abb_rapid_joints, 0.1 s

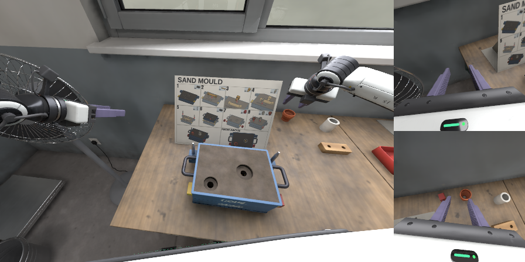R joints 79 69 -79 95 -126 72 62, 592 -495 150, 52 -32 -79, -53 -85 0, 53. L joints 44 68 -39 117 -115 56 18, 565 265 190, 69 -32 -64, -42 -91 0, 60. Torso joints 346. Base. Head -6 48. Camera 148 -8 513, 66 -7 -75, -10 -99 0
T_ROB_R: MoveAbsJ [79.3,69.1,-79.1,94.9,-126.3,71.5,62.3], vmax, fine, tool0;
T_ROB_R: g_MoveTo 52.6;
T_ROB_L: MoveAbsJ [44.4,67.9,-38.9,116.9,-115.0,55.6,18.3], vmax, fine, tool0;
T_ROB_L: g_MoveTo 59.7;
Set_torso [346.3];
Set_base [0.0,0.0,0.0];
Set_head [-6.0,48.5];

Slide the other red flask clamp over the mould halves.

T_ROB_R: MoveAbsJ [75.4,69.5,-80.2,93.8,-126.1,61.9,55.5], vmax, fine, tool0;
T_ROB_L: MoveAbsJ [44.4,67.9,-38.9,116.9,-114.9,55.5,18.2], vmax, fine, tool0;
Set_base [-0.1,0.1,0.0];
